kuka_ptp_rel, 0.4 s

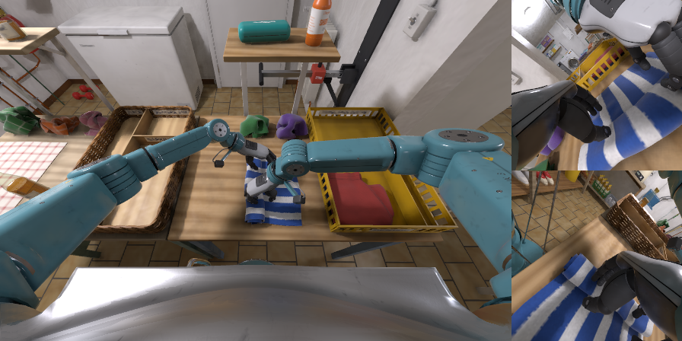R joints 74 28 -100 107 69 -51 -7, 354 -24 46, 0 -18 -98, 1 98 -18, 36, tips 15 22 124, 21 72 125, 4 72 125. L joints 60 18 -73 68 99 -49 -62, 487 -25 46, 0 -22 -97, 0 97 -22, 34, tips 15 -22 124, 21 -71 125, 4 -72 125. Torso joints 338. Base. Head 0 57. Camera 127 0 580, 54 0 -84, 0 -100 0

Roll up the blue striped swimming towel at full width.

R: PTP_REL {A1 0.38, A2 0.74, A3 -0.09, A4 0.43, A5 0.36, A6 -0.41, A7 -0.41}
R: GRIP(36.1)
L: PTP_REL {A1 -0.03, A2 -0.67, A3 -0.10, A4 -0.66, A5 0.77, A6 0.47, A7 -0.69}
L: GRIP(34.1)
SET_torso({t1 -0.9})
